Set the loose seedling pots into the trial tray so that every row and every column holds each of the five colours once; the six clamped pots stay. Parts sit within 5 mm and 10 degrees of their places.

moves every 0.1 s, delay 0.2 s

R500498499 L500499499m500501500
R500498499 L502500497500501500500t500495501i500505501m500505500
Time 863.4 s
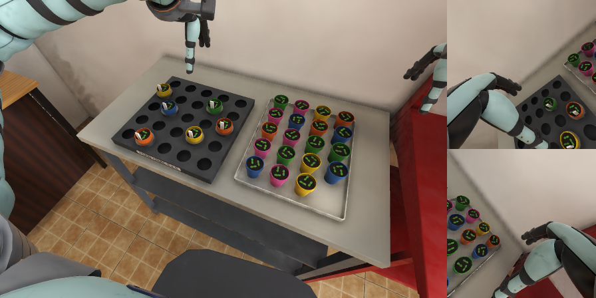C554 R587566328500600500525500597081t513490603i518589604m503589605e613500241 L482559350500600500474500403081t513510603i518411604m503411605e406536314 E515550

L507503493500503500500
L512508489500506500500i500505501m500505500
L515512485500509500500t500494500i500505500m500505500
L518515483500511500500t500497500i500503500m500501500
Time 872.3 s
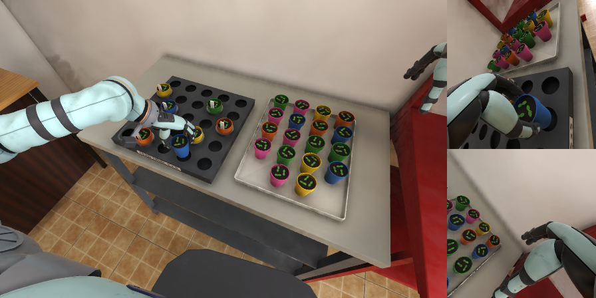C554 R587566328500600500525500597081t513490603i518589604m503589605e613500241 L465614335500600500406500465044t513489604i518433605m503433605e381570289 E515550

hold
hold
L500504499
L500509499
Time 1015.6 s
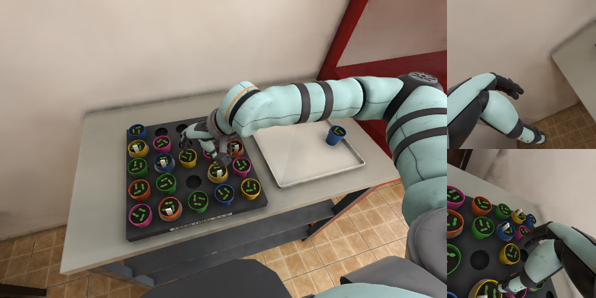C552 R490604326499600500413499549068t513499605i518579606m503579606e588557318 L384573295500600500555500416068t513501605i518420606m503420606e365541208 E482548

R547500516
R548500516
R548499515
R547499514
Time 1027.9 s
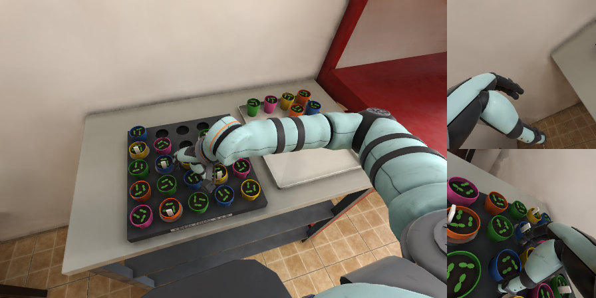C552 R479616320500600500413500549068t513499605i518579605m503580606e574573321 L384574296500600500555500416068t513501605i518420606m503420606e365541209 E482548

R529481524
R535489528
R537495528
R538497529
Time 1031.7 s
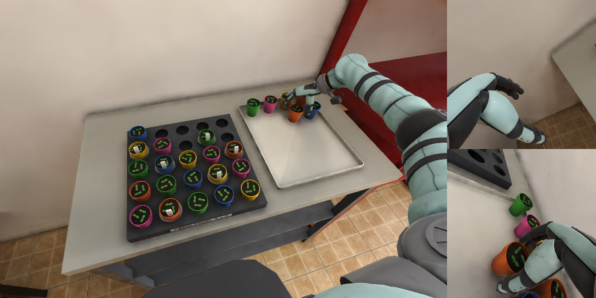C552 R565626393500600500413500549068t513499605i518579605m503580606e593570313 L384574296500600500555500416068t513501605i518420606m503420606e365541209 E482548

R500498499
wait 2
Rt500505500i500495500m500496500
hold
Rm500495500
Rt500504500i500496500m500495500
Rt500504500i500495500m500495500
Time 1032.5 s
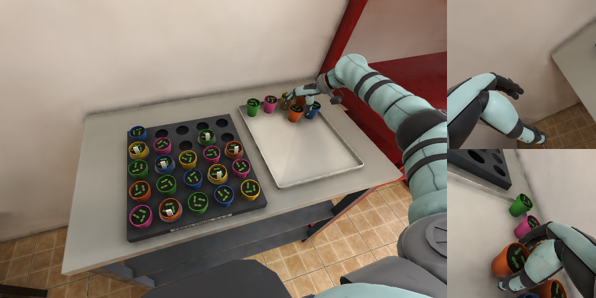C552 R565626393500600500413500549059t513503605i518575605m503576606e593570313 L384574296500600500555500416068t513501605i518420606m503420606e365541209 E482548

Rt500504500m500495500
Rt500504500i500495500m500495500
Rt500504500i500495500m500495500
Rt500504500i500495500m500494500
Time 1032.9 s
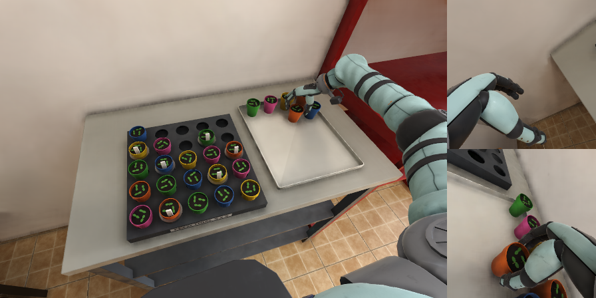C552 R565626393500600500413500549050t513508605i518570605m503570606e593570313 L384574296500600500555500416068t513501605i518420606m503420606e365541209 E482548

Rt499500500i500500499m500494500
Rt500502500i500499500m500499500
Rt500510500i500495500m500498499
Rt501517498i500491499m501497498
Rt501518497i500490498m501495498
Rt501518497i499488498m500493498
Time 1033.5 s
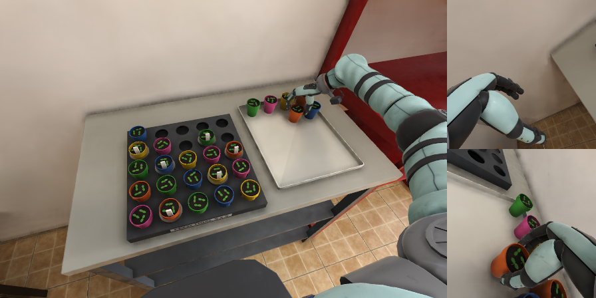C552 R565626393500600500413500549045t513509605i518567605m503566606e593570313 L384574296500600500555500416068t513501605i518420606m503420606e365541209 E482548

R500495499m500492499
R500489499
R500482498
R499477497
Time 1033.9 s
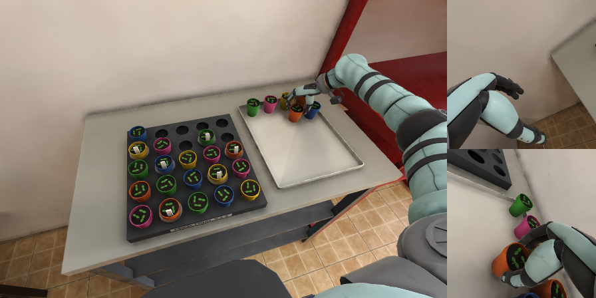C552 R565625393500600500413500549043t513511604i518566605m503566605e593569312 L384574296500600500555500416068t513501605i518420606m503420606e365541208 E482548

R498471497
R496466497
R490464495
R479464492e507481499
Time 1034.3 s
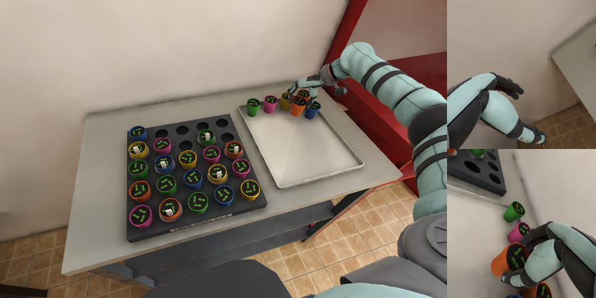C552 R565614393500600500413500549043t513510604i518566605m503566606e597564312 L384574296500600500555500416068t513501605i518420606m503420606e365541208 E482548

R469471488
R461482484
R456490482
R454497480
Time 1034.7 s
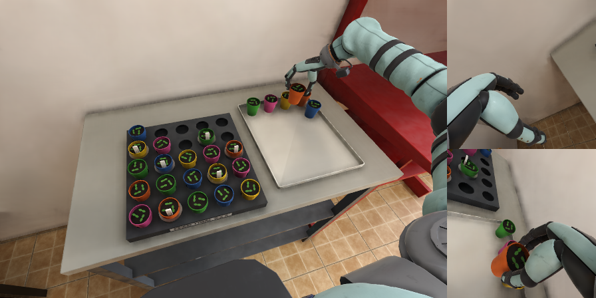C552 R554600388500600501413500549043t513510604i518566605m503566606e600556310 L384573295500600500555500416068t513501605i518420606m503420606e365541208 E482548

R454499480
R454499480
R454498480
R454497481
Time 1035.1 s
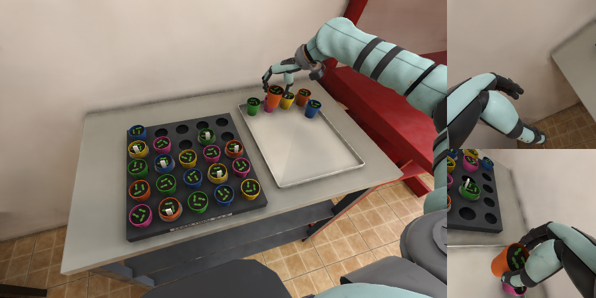C552 R534600380500600500413500549043t513510604i518566605m503566606e598556312 L384573295500600500555500416068t513501605i518420606m503420606e365541208 E482548

R454497481
R454497481
R455498482
R457498482
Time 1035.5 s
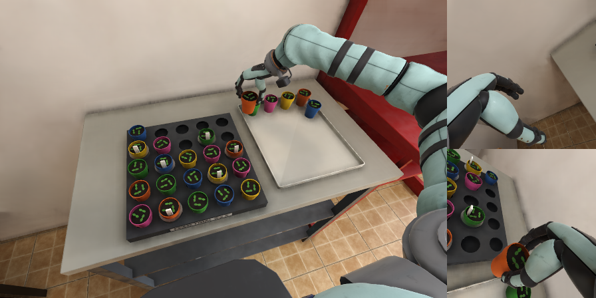C552 R513599372500600500413500549043t513510604i518566605m503566606e590557317 L384573295500600500555500416068t513501605i518420606m503420606e365541208 E482548

R459498482
R460498482
R462498483
R465500484
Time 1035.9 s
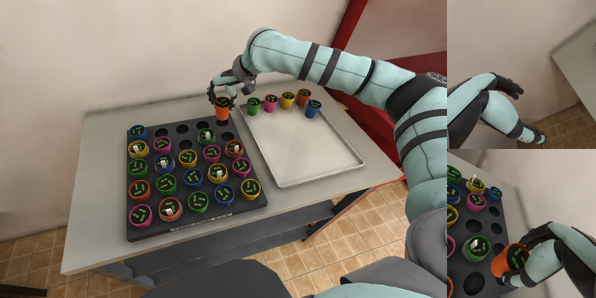C552 R494599364500600500413500549043t513510604i518566605m503566606e579558322 L384573295500600500555500416068t513501605i518420606m503420606e365541208 E482548

R468503485e475501507
R472507487
R477512489
R482517490
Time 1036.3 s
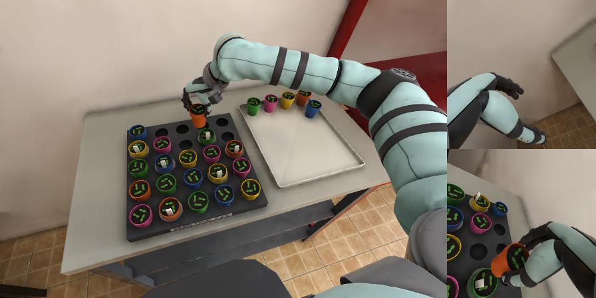C552 R478601357500600500413500549043t513510604i518566605m503566606e568559325 L384573295500600500555500416068t513501605i518420606m503420606e366541208 E482548

R488521492
R494522495
R498522497
R500520498
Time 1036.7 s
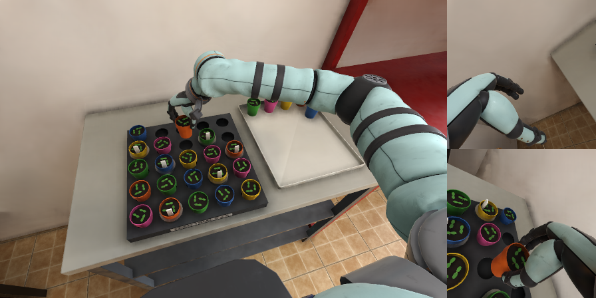C552 R470610354500600500413500549043t513510604i518566605m503566606e563565325 L384573295500600500555500416068t513501605i518420606m503420606e366541208 E482548

R501518499
R501515500
R501512499
R501509499
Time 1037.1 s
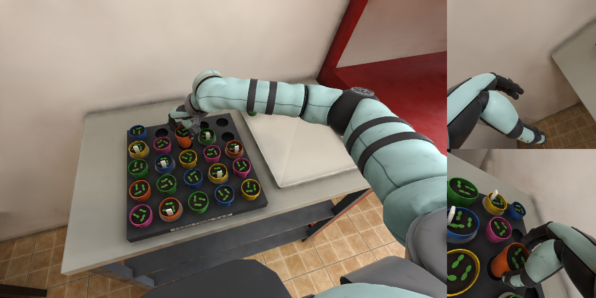C552 R470619353500600500413500549043t513510604i518566605m503566606e562570324 L384573295500600500555500416068t513501605i518420606m503420606e366541208 E482548

R501508499
R501506499
R501502499
hold
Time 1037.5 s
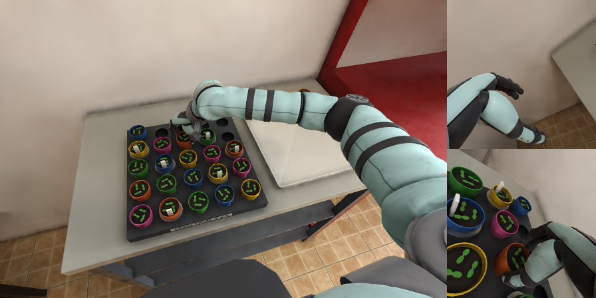C552 R470624353500600500413500549043t513510604i518566605m503566606e561573323 L384573295500600500555500416068t513501605i518420606m503420606e366541208 E482548

hold
hold
Rt499517497
R502499500
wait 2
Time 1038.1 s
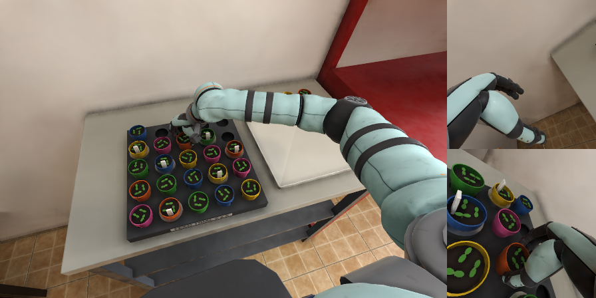C552 R470625353500600500413500549043t513510604i518566605m503566606e562573323 L384573295500600500555500416068t513501605i518420606m503420606e366541208 E482548

hold
Rt501509499i500495499m500497499
Rt501500500i500500501m500499500
Rt500499500i500501500m500501500
Rt500499500i500502500m500502500
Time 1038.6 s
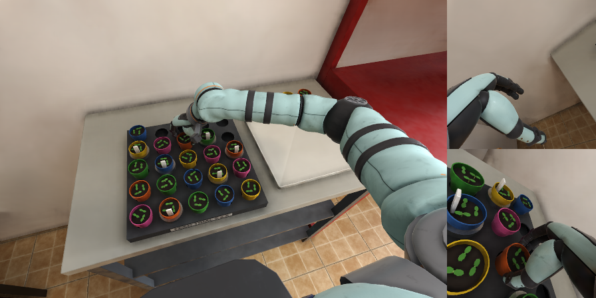C552 R470625353500600500413500549044t512510604i518566605m503566606e562573323 L384573295500600500555500416068t513501605i518420606m503420606e366541208 E482548

Rt500498500m500503500
Rt500498500i500503500m500503500
Rt500493500i500508500m500509500
Rt500491500i500511500m501511500
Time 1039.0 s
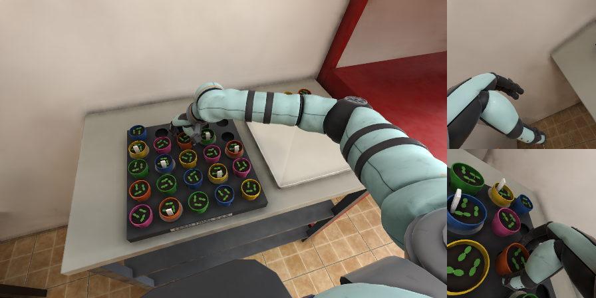C552 R470625353500600500413500549049t512507604i518568605m503569606e562573323 L384573295500600500555500416068t513501605i518420606m503420606e366541208 E482548

Rt501493500
hold
hold
hold
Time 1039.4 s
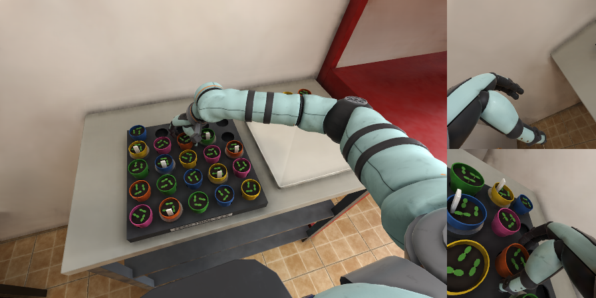C552 R470625353500600500413500549068t513499604i518579605m504579606e562573323 L384573295500600500555500416068t513501605i518420606m503420606e366541208 E482548

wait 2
R502492499
R501485499
R501479500
R502475501
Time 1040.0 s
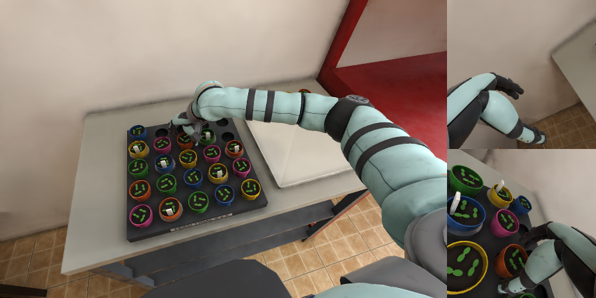C552 R470622353500600500413500549069t513498604i518579605m504580606e562571324 L384573295500600500555500416068t513501605i518420606m503420606e366541208 E482548

R506470504
R513469508
R523473517
R533481524
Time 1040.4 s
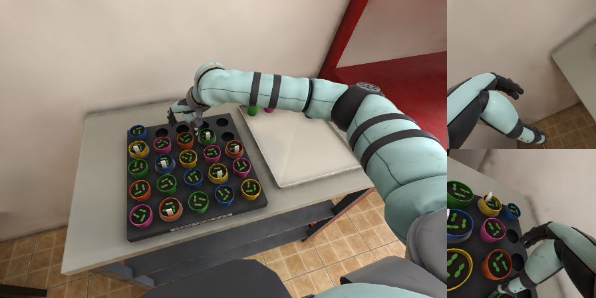C552 R472610356500600500413500549069t513498604i518579605m504580606e565564325 L384573295500600500555500416068t513501605i518420606m503420606e366541208 E482548

R539489528
R541495530
R541498530
R541498529
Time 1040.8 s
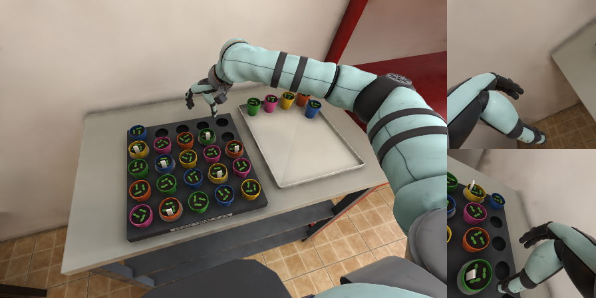C552 R488604368500600500413500549069t513498604i518579605m504580606e574561324 L384573295500600500555500416068t513501605i518420606m503420606e365541208 E482548

R540499529
R540499530
R538499529
R536500526
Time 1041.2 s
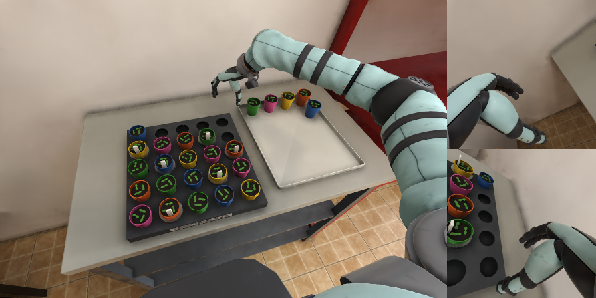C552 R506604382500600500413500548069t513498604i518579605m504580606e580561322 L384573295500600500555500416068t513501605i518420606m503420606e365541208 E482548

R533502524
R530504522
R525510518
R520516514
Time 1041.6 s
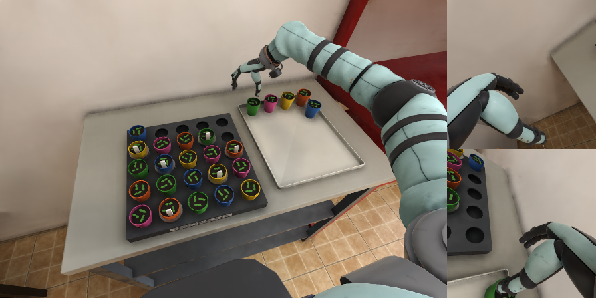C552 R521606394499600500413500548069t513498604i518579605m504580606e579562322 L384573295500600500555500416068t513501605i518420606m503420606e365541208 E482548

R514520510
R508522506
R504520502
R501517500
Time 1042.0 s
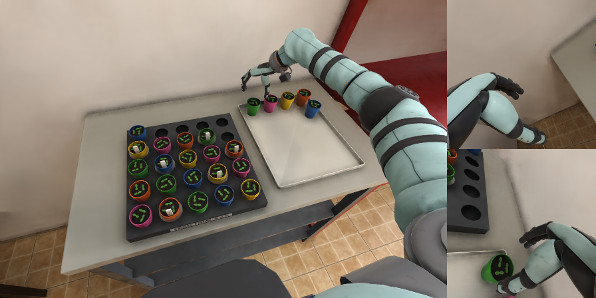C552 R527615399499600500413500548069t513498604i518579605m504580606e575566322 L384573295500600500555500416068t513501605i518420606m503420606e365541208 E482548

R500515499
R500512498
R500509498
R501507499
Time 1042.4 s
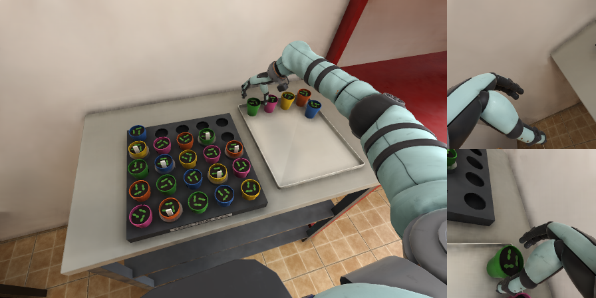C552 R527623399500600500413500549069t513498604i518579605m504580606e573570322 L384573295500600500555500416068t513501605i518420606m503420606e365541208 E482548

R501503499
hold
hold
hold
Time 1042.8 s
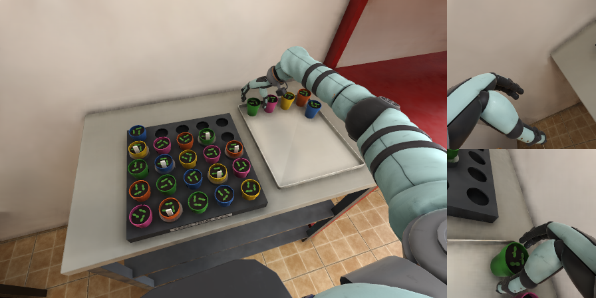C552 R527625399500600500413500549069t513498604i518579605m504580606e572571322 L384573295500600500555500416068t513501605i518420606m503420606e365541208 E482548

hold
R500499498
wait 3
Rt500506500i500495500m500496500
hold
Rt500506500i500495500m500496500
Rt500506500i500495500m500495500
Rt500506500i500495500m500495500
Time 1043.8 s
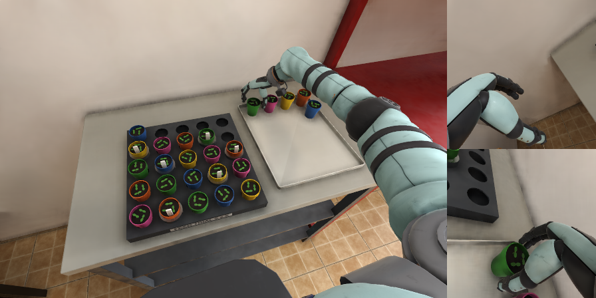C552 R527625399500600500413500549059t513504604i518575605m504576606e572571322 L384573295500600500555500416068t513501605i518420606m503420606e365541208 E482548

Ri500495500m500495500
Rt500505500i500495500m500495500
Rt500505500i500495500m500495500
Rt499500500i499500500m500495500
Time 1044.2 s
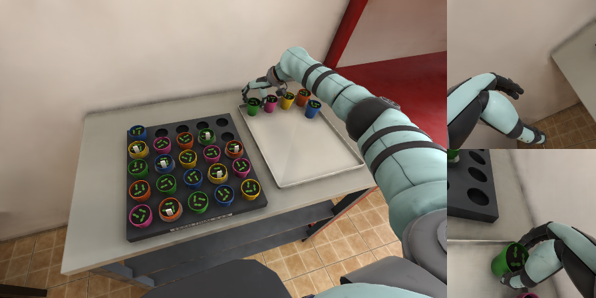C552 R527625399500600500413500549048t513509604i518569605m504570606e572571322 L384573295500600500555500416068t513501605i518420606m503420606e365541208 E482548

Rm500494500
Rt500503500i500498500m500499499
Rt501511499i500493499m500498499
Rt501518498i500489499m500497499
Rt501518498m500495499
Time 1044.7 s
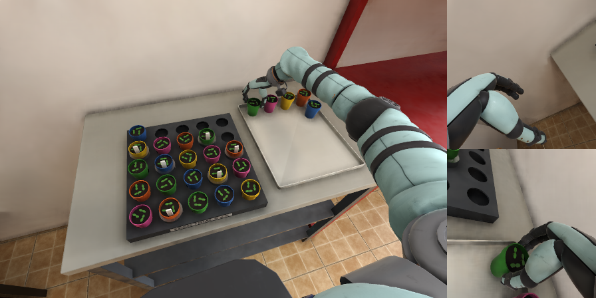C552 R527625399500600500413500549045t513510604i517568605m504567605e572571322 L384573295500600500555500416068t513501605i518420606m503420606e365541208 E482548

Rt501518498i500489499m500494499
R500495499i500488499m500493499
R501489499t501517497
R501483498
R500478498
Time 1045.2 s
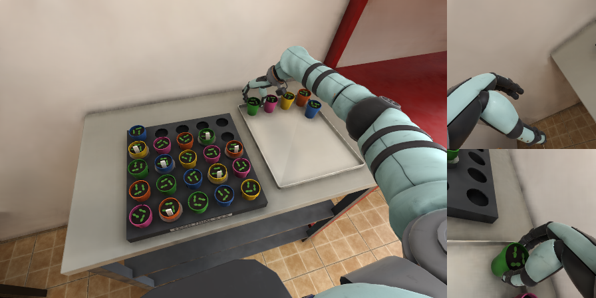C552 R527623399500600500413500549043t513511605i518567606m503567606e573570322 L384573295500600500555500416068t513501605i518420606m503420606e365541208 E482548

R499472498e504485503
R499466498
R493465494
R483465489
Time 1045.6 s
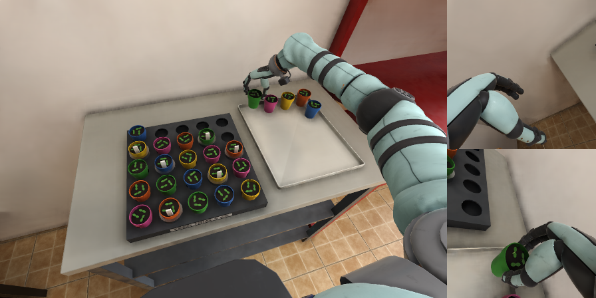C552 R527612399500600500413500549043t513511605i518567606m503567606e576564322 L384573295500600500555500416068t513501605i518420606m503420606e365541208 E482548

R476471484
R471481479
R469491477
R469497478
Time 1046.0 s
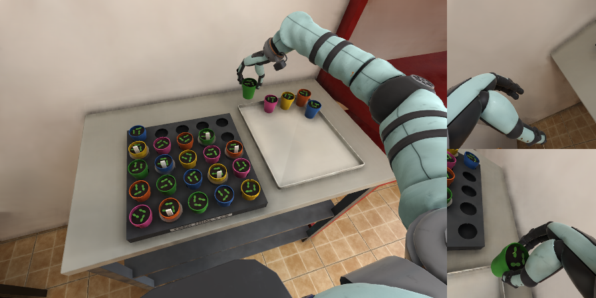C552 R517600392500600500413500549043t513511605i518567606m503567606e579559322 L384573295500600500555500416068t513501605i518420606m503420606e365541208 E482548

R472503480
R474509481
R479514484e493505502
R485518488
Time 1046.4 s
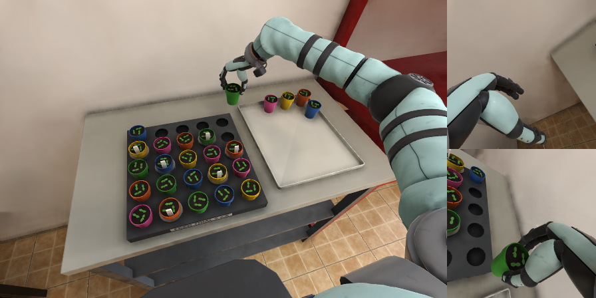C552 R504602384500600500413500549043t513511605i518567606m503567606e577560323 L384573295500600500555500416068t513501605i518420606m503420606e365541208 E482548

R490521492
R494522494
R498521497
R501519499t502517497i499488498
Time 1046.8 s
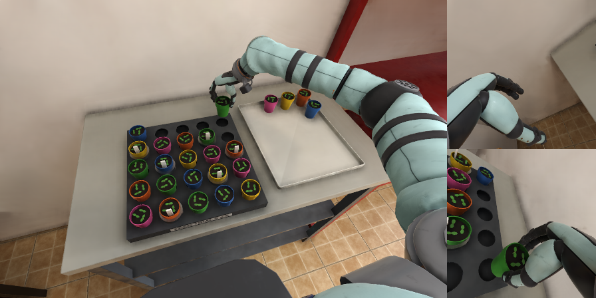C552 R498612380500600500413500549043t513511605i518567606m503567606e575564323 L384573295500600500555500416068t513501605i518420606m503420606e366541208 E482548

R501516499
R501514499
R501512499
R501510498
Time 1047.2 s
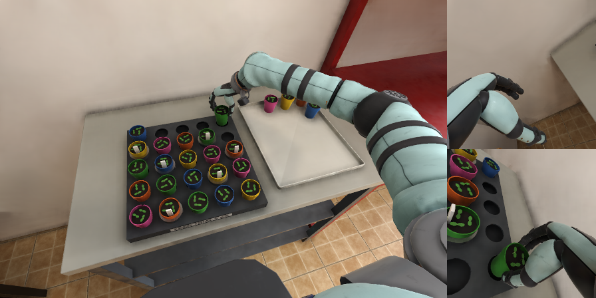C552 R498620380500600500413500549043t513511604i517567605m503566606e574569322 L384573295500600500555500416068t513501605i518420606m503420606e365541208 E482548

R501507498
R501505499
hold
R501500499
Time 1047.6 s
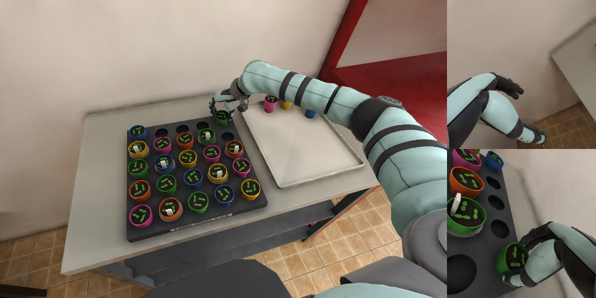C552 R498624380500600500413500549043t513511604i517567605m503566606e574571321 L384573295500600500555500416068t513501605i518420606m503420606e365541208 E482548

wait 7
Rt500509499i500494499m500497499
Rt500499500i500499500m500499500
Ri500501500m500501500
Rt500499500i500502500m500502500
Rt500499500i500502500m500503500
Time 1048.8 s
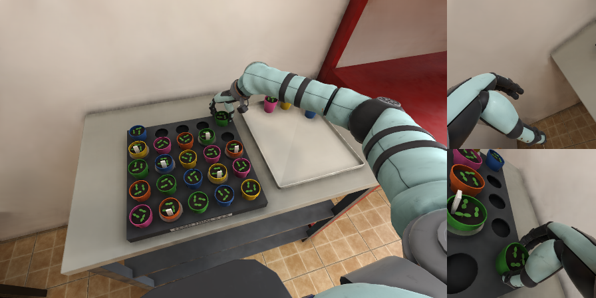C552 R498625380500600500413500549047t513508604i517569605m503568606e574571321 L384573295500600500555500416068t513501605i518420606m503420606e365541208 E482548

Rt500498500i500503500m500503500
R501499500t500492500i500508500m500509500
Rt500491500i500510500m500511500
R500499499
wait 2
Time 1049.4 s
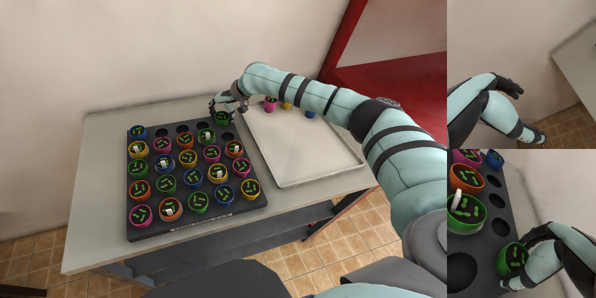C552 R498625380500600500413500549064t513501605i517578605m503578606e573571321 L384573295500600500555500416068t513501605i518420606m503420606e365541208 E482548

hold
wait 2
R501492499
R501484499
R501478499
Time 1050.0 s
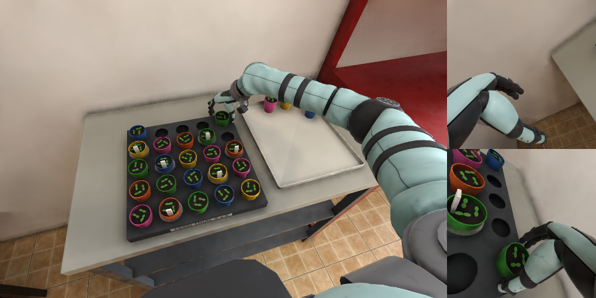C552 R498625380500600500413500549069t513499604i517580605m503580606e574571321 L384573295500600500555500416068t513501605i518420606m503420606e365541208 E482548

R503474499
R510470501500503500500
R518467503500507500500
R527473504500512500500
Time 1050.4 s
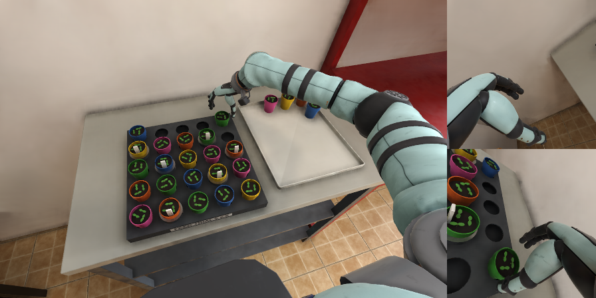C552 R499615380500600500413500549069t513499604i517580605m503580606e577565322 L384573295500600500555500416068t513501605i518420606m503420606e366541208 E482548

R535482506500516500500
R537490507499517500500
R536495506499518500500
R534497506500518500500
